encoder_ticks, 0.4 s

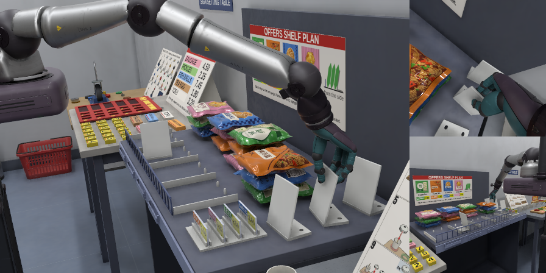R joints 36 85 0 30 19 47 -48, 661 -376 92, -24 0 -97, 97 2 -24, 0, tips 16 38 123, 20 54 125, 4 52 125, -13 50 122, -27 51 109. Torso joints 888. Base. Camera 124 -1280 527, 27 92 -30, 95 -31 -8
2459,3018,2049,2392,2266,2585,1501,0,16,38,123,20,54,125,4,52,125,-13,50,122,-27,51,109,888,0,0,2048

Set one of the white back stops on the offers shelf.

2453,2895,2049,2508,2262,2589,1511,0,17,53,118,21,44,121,5,47,123,-12,48,121,-27,51,109,888,0,0,2048
